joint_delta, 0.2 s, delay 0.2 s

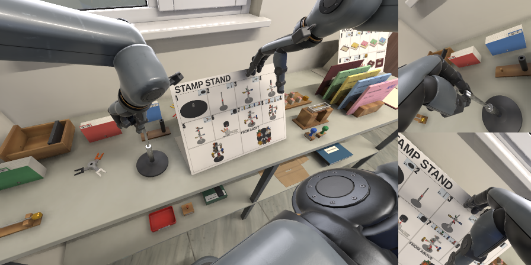R joints 47 147 -58 115 -40 44 162, 421 -435 268, 0 0 -100, 100 0 0, 96, tips 17 -13 122, 29 106 124, 6 107 125, -18 107 121. L joints 131 33 -107 94 -83 76 -72, 496 -56 182, 0 0 -100, -89 -45 0, 0, tips 16 -45 121, 24 -49 123, 6 -45 63, -14 -43 57. Torso joints 505. Base. Camera 120 -40 511, 61 -35 -72, -49 -87 0

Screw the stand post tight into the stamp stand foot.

R499500501500499500501500 L500480498476521533543501t502500501i500501500m500502511r500503510 B500500500
